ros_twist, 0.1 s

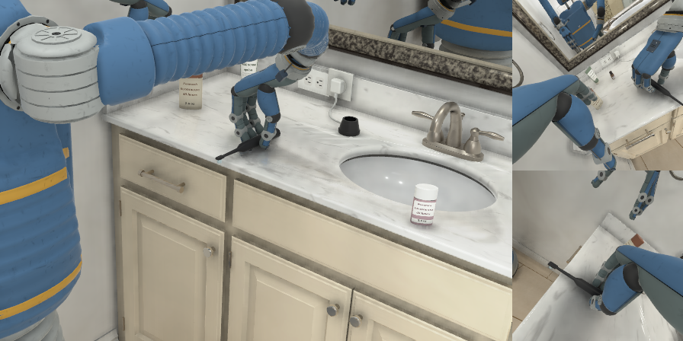R 812 -73 28, 5 -2 -100, 0 100 -3, 28, tips 27 48 198, 37 101 200, 7 102 200, -22 99 194. L 698 196 198, 0 0 -100, -100 0 0, 154, tips 26 17 196, 37 -167 198, 7 -168 200, -22 -169 194. Camera -672 -1168 825, 73 53 -44, 61 -79 5

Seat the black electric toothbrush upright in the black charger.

right_twist: {linear: {x: 0.000, y: 0.000, z: 0.000}, angular: {x: 0.00, y: 0.00, z: 0.00}}
right_gripper: {position: 0.021}
right_thumb: {thumb_x: 0.001, thumb_y: -0.014, thumb_z: 0.003}
right_index: {index_x: 0.000, index_y: -0.027, index_z: 0.000}
right_middle: {middle_x: 0.000, middle_y: -0.021, middle_z: 0.000}
right_ring: {ring_x: 0.000, ring_y: -0.016, ring_z: 0.000}
left_twist: {linear: {x: 0.000, y: 0.000, z: 0.000}, angular: {x: 0.00, y: 0.00, z: 0.00}}
left_gripper: {position: 0.154}
left_thumb: {thumb_x: 0.000, thumb_y: 0.000, thumb_z: 0.000}
left_index: {index_x: 0.000, index_y: 0.000, index_z: 0.000}
left_middle: {middle_x: 0.000, middle_y: 0.000, middle_z: 0.000}
left_ring: {ring_x: 0.000, ring_y: 0.000, ring_z: 0.000}
